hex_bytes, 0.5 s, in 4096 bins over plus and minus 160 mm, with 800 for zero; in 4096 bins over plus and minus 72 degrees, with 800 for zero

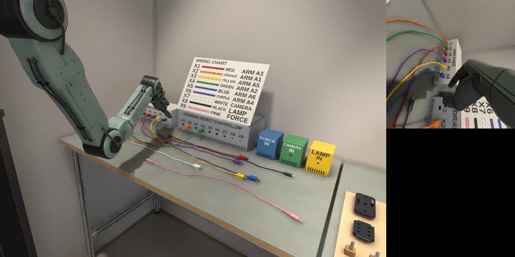R -119 378 1191, 53 78 34, -46 -7 89, 16, tips 19 31 149, 21 81 150, 8 53 89, -13 49 79. Base. Camera 493, 2 36 93, 100 -4 0

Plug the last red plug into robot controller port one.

5B62359DE91C83A973DB6800800800800800800800800800800800800800800800
